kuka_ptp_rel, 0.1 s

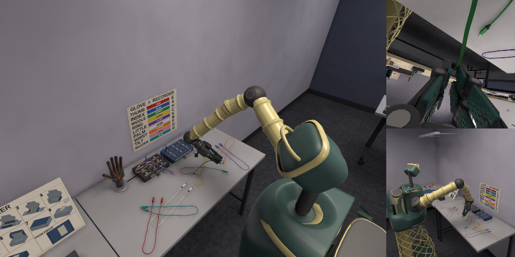R joints 122 21 23 95 -44 -98 5, 625 -312 162, -73 -40 -55, 48 -88 0, 11. Torso joints 655. Base. Camera -9 565 1152, 58 -58 -58, -70 -72 3

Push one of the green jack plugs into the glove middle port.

PTP_REL {A1 1.22, A2 -0.23, A3 1.16, A4 -0.60, A5 0.14, A6 0.29, A7 -0.59}
GRIP(0.0)
